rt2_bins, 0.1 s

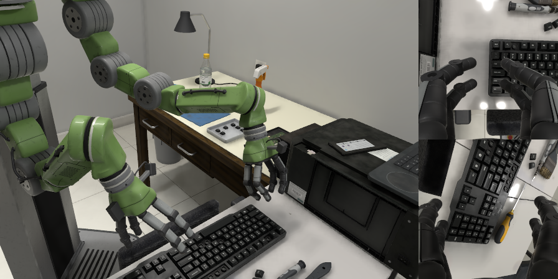R 407 -344 867, 43 -2 -90, 84 -34 41, 126, tips 18 -74 147, 18 74 147, -18 74 147, -18 -74 147. L 659 -129 845, 32 -34 -89, -73 -69 0, 34, tips 18 25 146, 18 -25 146, -18 -25 147, -18 27 148. Camera 531 -804 1381, -5 86 -50, 100 8 4

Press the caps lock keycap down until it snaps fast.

0 128 128 128 128 128 128 0 128 128 128 128 128 128 128 128 128 128 128 128 124 132 136 128 127 126 188 128 128 128 128 128 128 128 128 128 128 128 128
